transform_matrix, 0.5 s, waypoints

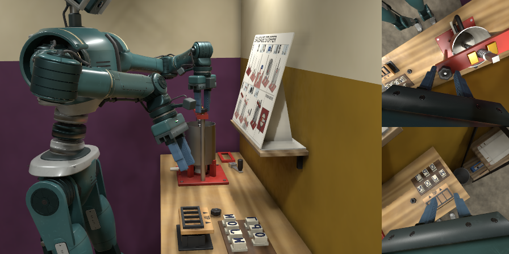R 392 -266 1026, 41 -10 -91, -23 -97 0, 40. L 400 227 1086, 0 -2 -100, 52 85 -1, 43. Base. Camera 504 -1284 1326, -10 98 -20, 100 9 -1
right matrix: 0.881 -0.231 0.412 0.392 -0.210 -0.973 -0.096 -0.266 0.423 -0.002 -0.906 1.026; gripper: 0.040
left matrix: -0.854 0.520 0.000 0.400 0.520 0.854 -0.016 0.227 -0.008 -0.014 -1.000 1.086; gripper: 0.043
base: 0.000 0.000 0.000

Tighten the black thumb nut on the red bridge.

right matrix: 0.884 -0.225 0.411 0.392 -0.205 -0.974 -0.093 -0.266 0.421 -0.002 -0.907 1.025
left matrix: -0.852 0.524 0.000 0.400 0.524 0.852 -0.016 0.227 -0.008 -0.013 -1.000 1.086; gripper: 0.038
